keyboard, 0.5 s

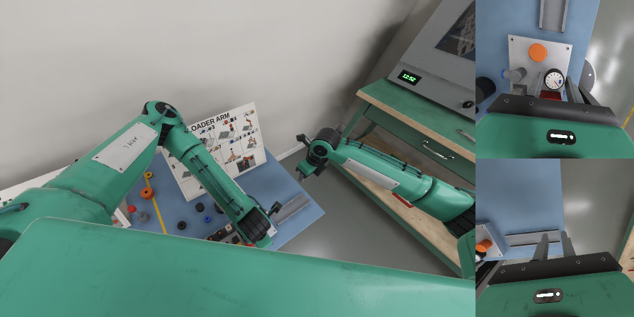R 265 607 351, 0 100 0, 82 0 58, 26. L 74 665 147, 17 98 10, 50 0 -87, 44. Base. Camera 718, 0 81 59, 100 0 0

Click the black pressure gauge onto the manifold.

L> a28 r96 w6 k3 j6 z16
